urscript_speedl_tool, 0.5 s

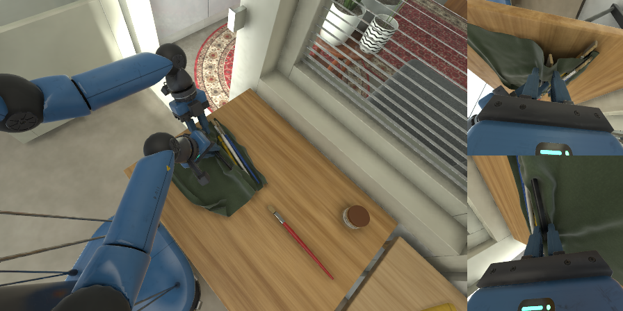R -3 639 327, 49 77 42, -58 64 -50, 15. L -41 623 376, 32 87 -37, 76 0 65, 27. Base. Camera 679, 9 90 43, 100 -9 0

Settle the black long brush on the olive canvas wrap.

speedl(in_tool([0.000, 0.003, 0.005, 0.00, 0.00, 0.00]), a=5) # right
rq_move(234) # right
speedl(in_tool([0.018, 0.000, 0.039, 0.00, 0.00, 0.00]), a=5) # left
rq_move(183) # left
set_base([0.000, 0.000, 0.000])
